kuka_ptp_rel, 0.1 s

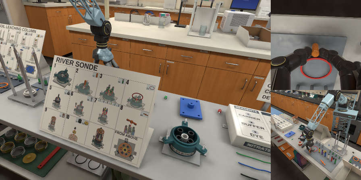R joints 3 62 -13 77 17 43 83, 843 -154 52, 0 0 -100, -26 -97 0, 12, tips 0 -20 175, 30 106 171, 0 16 177, -30 106 171. Torso joints 605. Base. Camera 3 -413 480, 86 6 -51, 11 -99 6

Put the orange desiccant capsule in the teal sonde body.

PTP_REL {A1 -0.10, A2 -1.07, A3 -0.21, A4 0.42, A5 -0.12, A6 0.68, A7 0.00}
GRIP(0.0)
SET_index({index_x 0.0, index_y -0.9, index_z 0.2})
SET_ring({ring_x 0.0, ring_y -0.9, ring_z 0.2})
